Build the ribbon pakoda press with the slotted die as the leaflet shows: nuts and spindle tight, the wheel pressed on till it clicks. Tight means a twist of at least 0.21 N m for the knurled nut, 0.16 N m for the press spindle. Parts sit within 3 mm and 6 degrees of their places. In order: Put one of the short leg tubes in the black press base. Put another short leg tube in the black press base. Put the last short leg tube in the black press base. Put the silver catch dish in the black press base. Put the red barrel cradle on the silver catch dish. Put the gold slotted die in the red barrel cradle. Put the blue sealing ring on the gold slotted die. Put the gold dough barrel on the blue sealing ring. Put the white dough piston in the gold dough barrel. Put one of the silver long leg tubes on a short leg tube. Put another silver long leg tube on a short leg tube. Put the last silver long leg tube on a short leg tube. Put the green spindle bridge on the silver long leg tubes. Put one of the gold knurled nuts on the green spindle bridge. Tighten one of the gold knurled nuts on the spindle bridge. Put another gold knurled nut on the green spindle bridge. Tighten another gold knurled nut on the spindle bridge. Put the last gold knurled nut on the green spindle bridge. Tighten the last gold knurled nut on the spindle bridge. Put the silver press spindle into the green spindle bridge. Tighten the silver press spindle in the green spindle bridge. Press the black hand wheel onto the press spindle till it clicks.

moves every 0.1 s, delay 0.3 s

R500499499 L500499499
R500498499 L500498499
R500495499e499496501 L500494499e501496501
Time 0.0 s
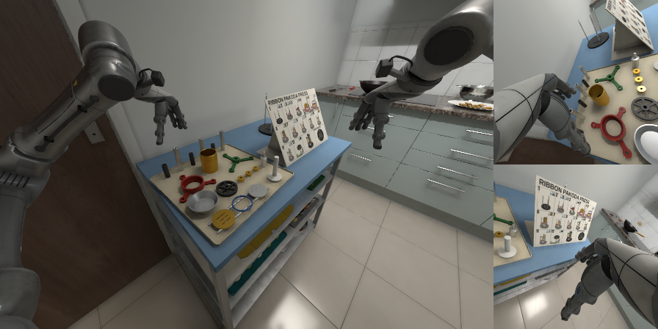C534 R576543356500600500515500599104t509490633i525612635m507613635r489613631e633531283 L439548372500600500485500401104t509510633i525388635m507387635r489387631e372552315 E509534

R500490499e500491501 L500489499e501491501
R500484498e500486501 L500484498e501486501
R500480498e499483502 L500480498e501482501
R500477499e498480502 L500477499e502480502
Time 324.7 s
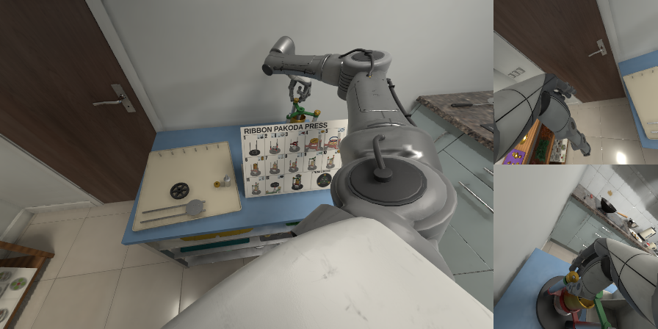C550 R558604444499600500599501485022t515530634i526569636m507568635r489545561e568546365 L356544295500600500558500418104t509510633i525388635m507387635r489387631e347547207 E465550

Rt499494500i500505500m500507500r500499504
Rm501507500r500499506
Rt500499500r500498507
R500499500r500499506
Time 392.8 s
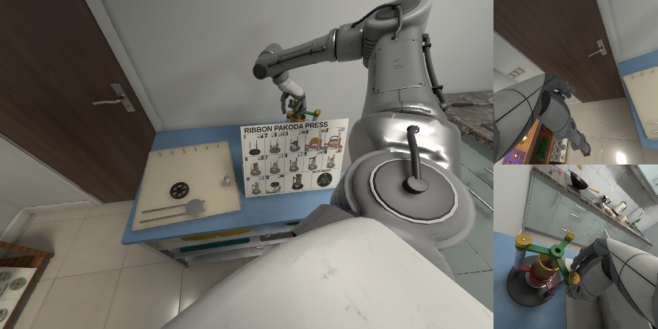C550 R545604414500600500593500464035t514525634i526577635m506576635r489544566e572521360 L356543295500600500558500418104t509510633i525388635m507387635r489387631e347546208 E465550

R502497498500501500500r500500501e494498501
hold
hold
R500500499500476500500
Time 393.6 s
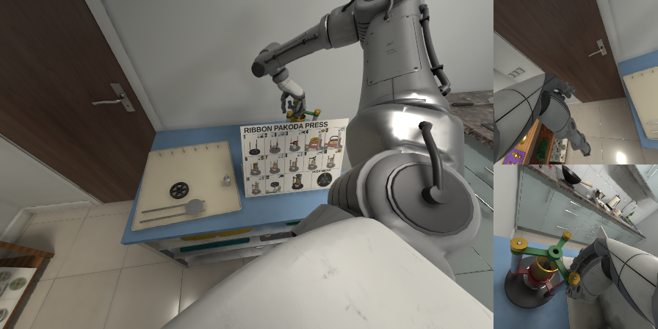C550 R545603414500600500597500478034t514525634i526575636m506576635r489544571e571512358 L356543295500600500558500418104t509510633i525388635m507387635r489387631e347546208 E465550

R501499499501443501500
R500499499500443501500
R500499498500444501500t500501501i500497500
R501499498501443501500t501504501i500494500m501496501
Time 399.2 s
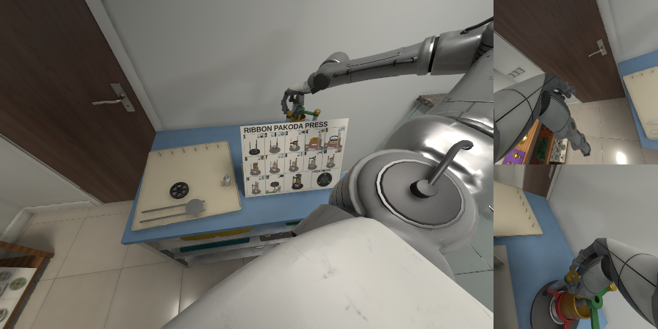C550 R545603414501600500428500569021t516533634i526570636m507569635r489544570e611519331 L356542296500600500558500418104t509510633i525388635m507387635r489387631e347546208 E465550

R499498498501544500500t500509497m500497499r500500497
R499499499501549500500t500509497i498491497r500501497
R498498499501553500500t500509498r500501497
R499498499501555499500t501510497i498493498r500501497e464495535
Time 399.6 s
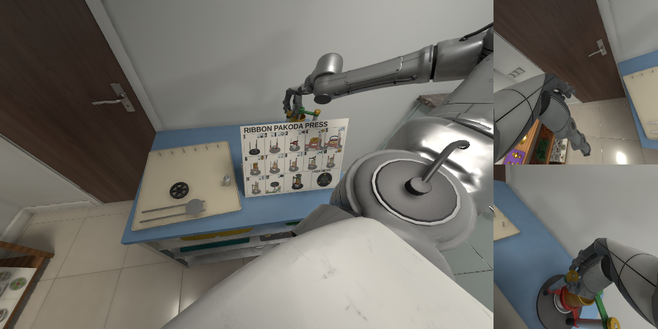C550 R545603414500600499471501596019t516534634i526570636m507568635r489544566e611520332 L356542296500600500558500418104t509510633i525388635m507387635r489387631e347546208 E465550

R499498500500557499500t501511497r500501497
R499497500500557498500t501511497
R499498500500557498500t501512497m500499500r500501498
R499498500500557498500t501512497i499495499r500501499
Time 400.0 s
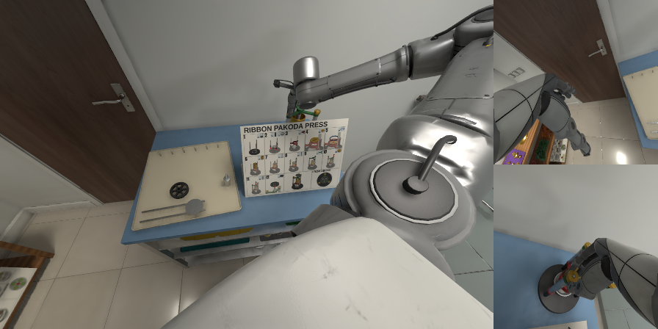C550 R545604414499600500547501588019t516532634i526568635m507567634r489545562e599518344 L356542296500600500558500418104t509510633i525388635m507387635r489387631e347546208 E465550

R499498501499556499500t501512497e451497527
R500498501499548499500t500506499i500498500
R500498500499536498500t500501500i500500499m500499500r500499501
R501498499499528499500t500499500i500501500m500499499
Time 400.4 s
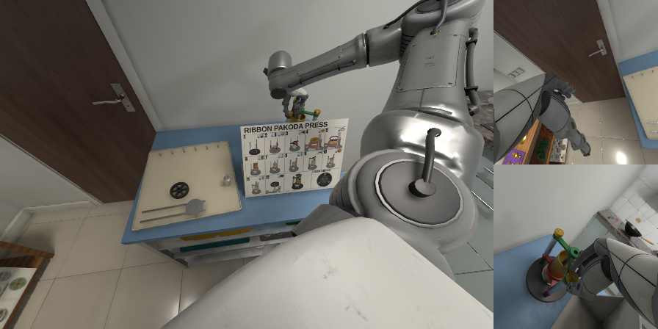C550 R545604414499600500597501524020t515531634i526568635m507567634r489546560e581518356 L356543296500600500558500418104t509510633i525388635m507387635r489387631e347546208 E465550

R501499498500525500500t500499500m500499499e480502509
R500499498500523499500t500499499i500501500m500500499e470489508
R500498499500514499500t500499500i500502500m500502500e473486505
R500497500500505500500t499496499i500506500m500506500r500500501
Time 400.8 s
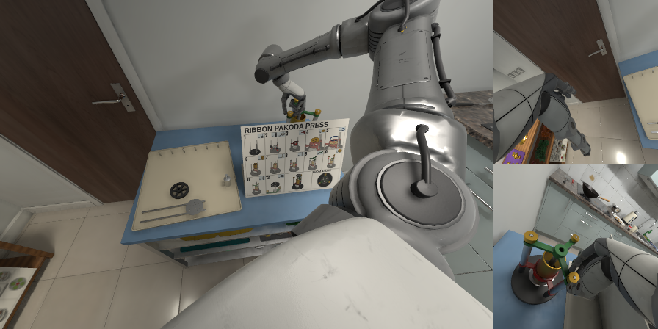C550 R545603414500600500596500472023t515529635i526568635m507568635r489545561e573518359 L356543295500600500558500418104t509510633i525388635m507387635r489387631e347546208 E465550

Ri500506500m500506501r500499505
Rt500498500i500505500r500499506
Rr500499506
Rm500501500r500499505
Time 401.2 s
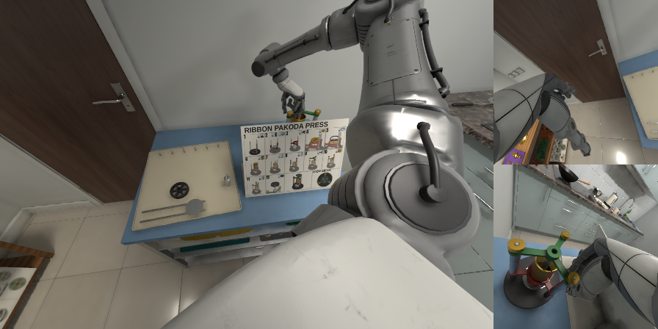C550 R545603414500600500590500456029t515526634i526572635m507572634r489545562e567514360 L356543295500600500558500418104t509510633i525388635m507387635r489387631e348546208 E465550

R500499499500487500500m500501500r500499504
R500499499500465500500
R500499498500449500500
R500499498500443500500
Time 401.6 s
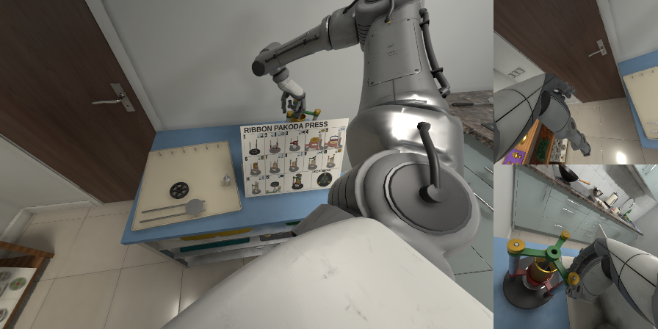C550 R545603414500600500591500458034t514525634i526576635m507575635r489543569e568514360 L356542295500600500558500418104t509510633i525388635m507387635r489387631e347546208 E465550

R500499498500442500500
R500499498500442501500
R500500498500442502500e552514470
R501499498501442502500
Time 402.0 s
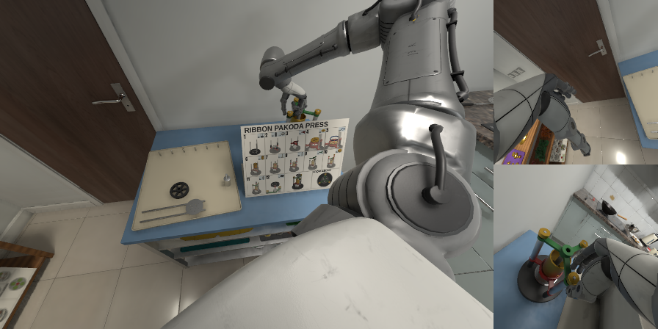C550 R545603414501600499595499530034t514525634i526576635m507576635r489543571e583513353 L356542295500600500558500418104t509510633i525388635m507387635r489387631e347546208 E465550

R502498498501442501500
R501498498501442501500
R501499499500445502500
R501498499500452502500
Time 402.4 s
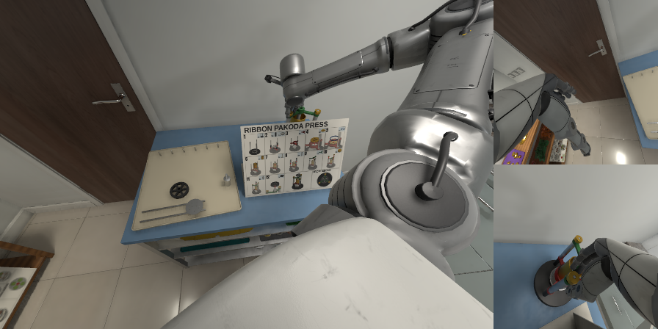C550 R545603414501600499540501592034t514525634i526576635m507576635r489543571e603518339 L356542296500600500558500418104t509510633i525388635m507387635r489387631e347546208 E465550

R500497500501457502500
R501498500501461502500
R502498500500465502500
R501498500500468501500
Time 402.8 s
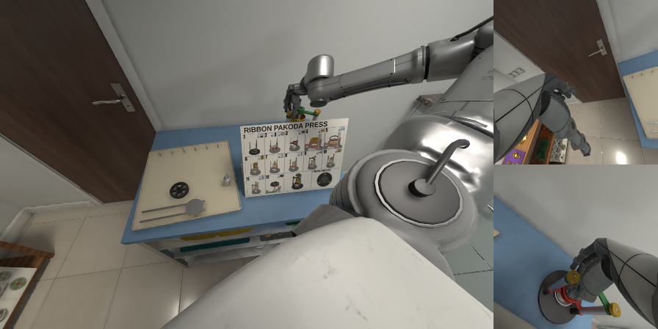C550 R545603414502600499465502594034t514525634i526576635m507576635r489543571e611519331 L356542296500600500558500418104t509510633i525388635m507387635r489387631e347546208 E465550

R500497500500468500500
R500498499499467500500
R498498499499465500500
R498497499499465501500
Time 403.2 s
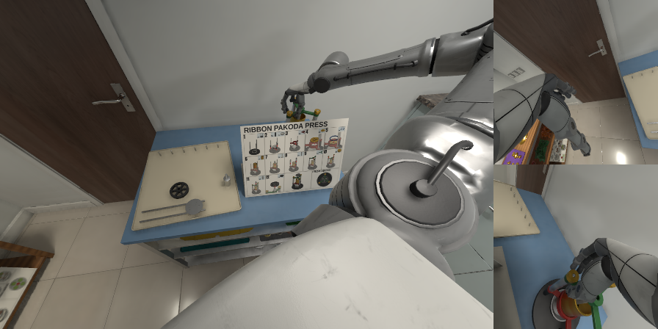C550 R546603414501600500423501564034t514525634i526576635m507576635r489543571e610518332 L356542296500600500558500418104t509510633i525388635m507387635r489387631e347546208 E465550

R498497499499477501500e487506516
R499498498499491501500t500502500i500498500m500499500
Rt501505500i500495500m500496500
Rt501505500i500495500
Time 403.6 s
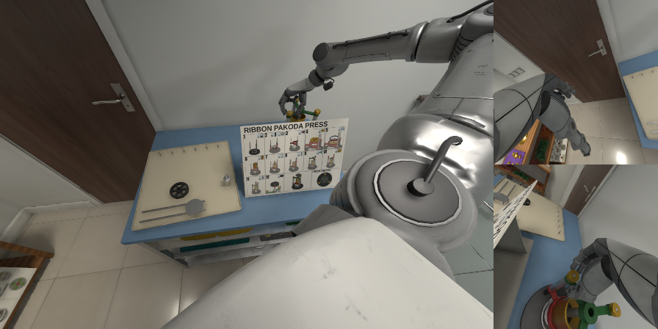C550 R545603414500600501402500520034t514525634i526576635m507576635r489543571e604519339 L356542296500600500558500418104t509510633i525388635m507387635r489387631e347546208 E465550

Rt501505500i500495500m500495500
Rt501504500i500499500m500495500
Rt501504500m500495500
Rt500499500i500498500m499500500
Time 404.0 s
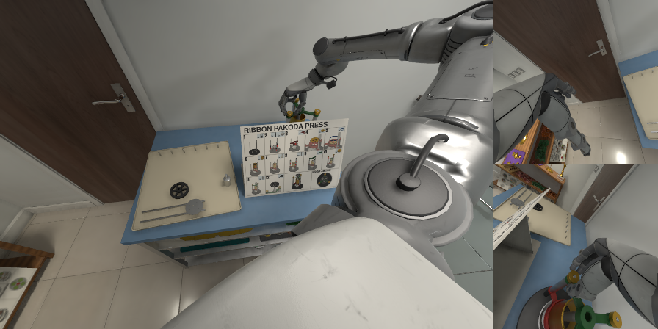C550 R545603414500600500401500517026t515530634i526572636m507572635r489543571e604520340 L356542296500600500558500418104t509510633i525388635m507387635r489387631e347546208 E465550

Rt501510497i499493498m499496498r500500499
Rt502522492i498487496m499490495r500500497
R500499499t503527490i498485495m500487494
Rt502520493i498488496m500490496r500500497
Rt502521492i498487496m500490496r500500497
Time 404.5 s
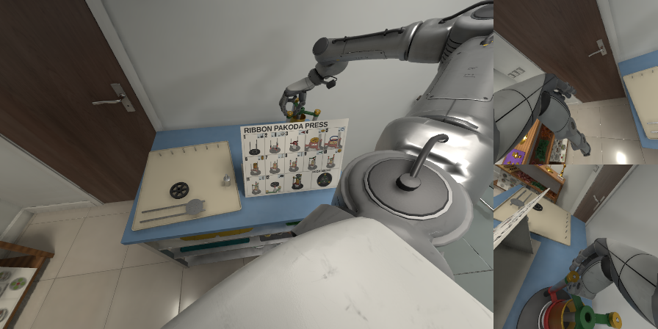C550 R545603414500600500401500517020t516533634i526570636m506570635r489543570e604520340 L356543296500600500558500418104t509510633i525388635m507387635r489387631e347546208 E465550

R500498499500501499500t501520493i497488496r500500497
R500498499500510499500t501520493r500500497
R500499499501520500500t501520494m500491497r500501497
R501499498501525500500t502523492i498486496m500490496r500501497
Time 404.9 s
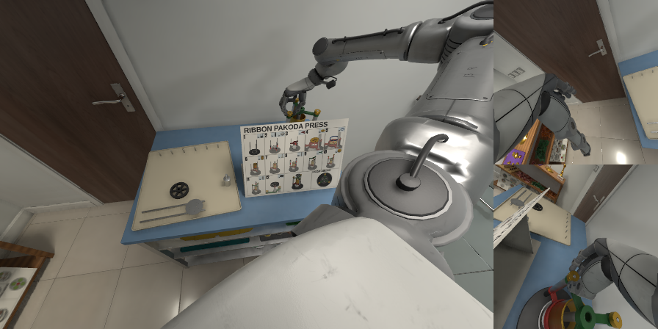C550 R545603414500600499401500517018t516534633i526569635m506568634r489543566e604520340 L356543296500600500558500418104t509510633i525388635m507387635r489387631e347546208 E465550

R501499498501526500500t502527490i498485496m499489496
R500499498501527500500t503529488i497483495m499486495r500501498
R500499498501527500500t503529488m499487494
R500499498500527500500t503529488i496484494r500501499
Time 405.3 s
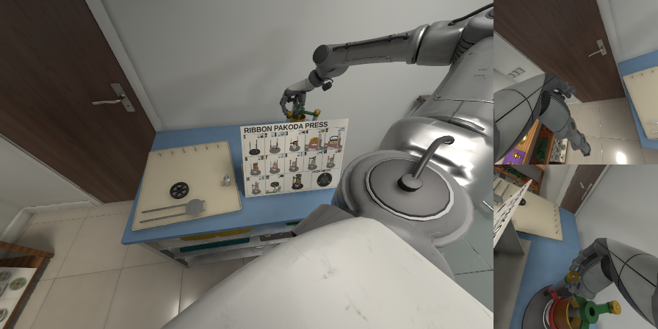C550 R545603415501600499410501544018t516534634i527569635m507568635r489544562e608519334 L356543296500600500558500418104t509510633i525388635m507387635r489387631e347546208 E465550

R499499498500527500500t503530488r500502499
R499499498501527500500t503530488
R499499498501527500500t503530487m500488495
R499499498501527501500t503530487m500490496
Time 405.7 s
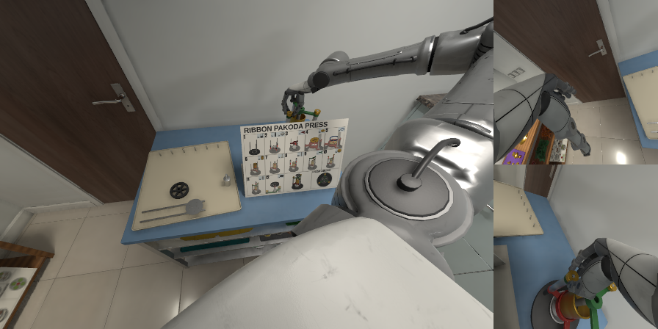C550 R545603414501600499434502575018t516534634i527568635m507568634r489545561e612519331 L356543296500600500558500418104t509510633i525388635m507387635r489387631e347546208 E465550

R499498498501527500500t503530487i496483494
R500498499501527499500t503529487m500489495
R500499500501526500500t502529488m500487494
R501499500501517500500t502529488i496485494
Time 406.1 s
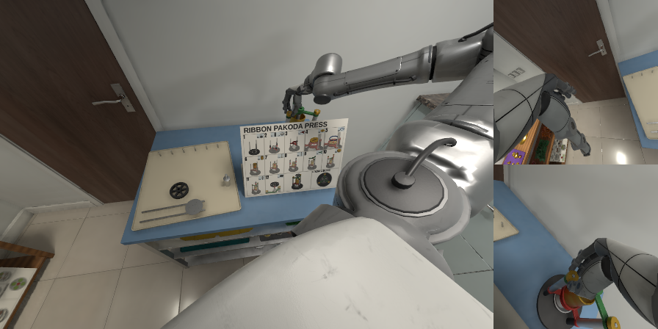C550 R545603414500600499467501594017t516535634i527568635m506567634r489547560e612520331 L356543296500600500558500418104t509510633i525388635m507387635r489387631e347546208 E465550

Rt503530488i496487495
R502499500500503499500t503530488
Rt503530488
Rt503530488
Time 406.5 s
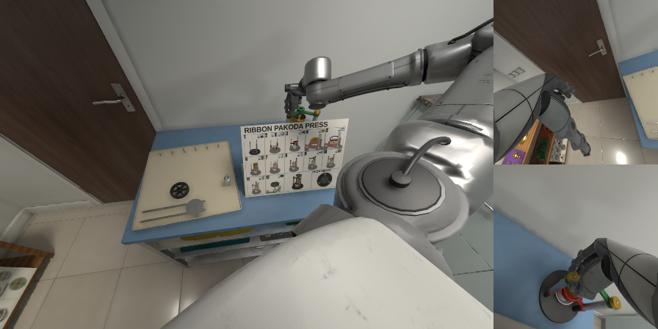C550 R545603414500600501494499600017t516534634i527566635m507569635r489547560e610521333 L356543296500600500558500418104t509510633i525388635m507387635r489387631e347546208 E465550

Rt502524491i497489496m499488495
Rt501509498i499496499m500495499
Rt500499500i500501500m500501500
hold
R502499500i499501500m500501500
Rt500500499i499500500m500501500
